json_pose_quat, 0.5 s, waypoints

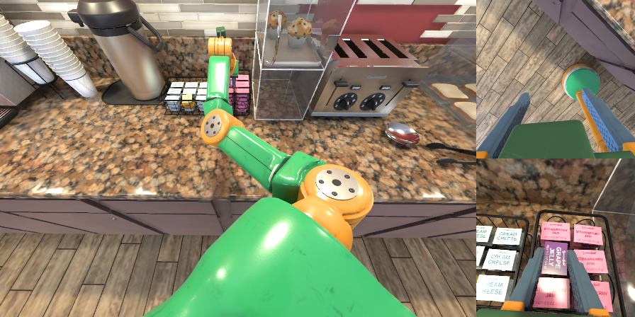R 545 -426 98, 49 -49 -72, -71 -71 0, 35. L 346 252 181, 0 0 -100, 0 -100 0, 80. Camera 105 -50 431, 40 -39 -83, -70 -72 0
{"right": {"position": [0.545, -0.426, 0.098], "rotation": [0.144, 0.856, -0.356, 0.346], "gripper": 0.035}, "left": {"position": [0.346, 0.252, 0.181], "rotation": [0.000, 1.000, 0.000, -0.001], "gripper": 0.080}}

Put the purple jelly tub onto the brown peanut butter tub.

{"right": {"position": [0.545, -0.425, 0.092], "rotation": [0.144, 0.857, -0.355, 0.345], "gripper": 0.033}, "left": {"position": [0.346, 0.253, 0.181], "rotation": [0.000, 1.000, 0.000, 0.000]}}
